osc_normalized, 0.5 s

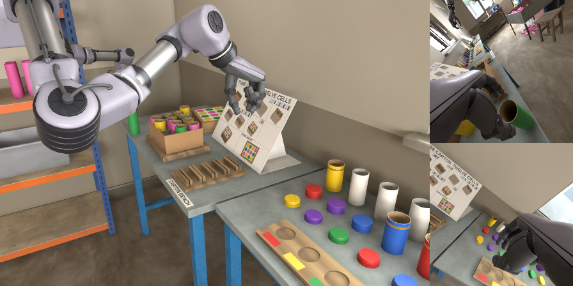R 438 -381 1133, 1 1 -100, 100 -1 1, 21, tips 15 29 124, 22 65 125, 5 65 125, -11 40 66, -27 37 60. L 350 511 922, 0 0 -100, 0 100 0, 65, tips 15 -7 124, 24 -87 125, 5 -87 125, -11 -40 66, -27 -38 59. Base. Camera 36 -1027 1374, 41 82 -40, 89 -46 -4

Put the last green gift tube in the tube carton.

[0.000, 0.000, 0.000, 0.000, 0.000, 0.000, 0.57, 0.000, 0.000, 0.000, 0.000, 0.000, 0.000, 0.000, 0.000, 0.000, 0.000, 0.000, 0.000, 0.000, 0.000, 0.000, -0.002, 0.005, -0.145, 0.000, 0.000, 0.000, -0.05, 0.000, -0.060, 0.000, -0.003, 0.050, 0.000, 0.000, 0.059, 0.000, 0.000, 0.000, 0.000, 0.000, 0.000, 0.000, 0.000, 0.000, 0.000]
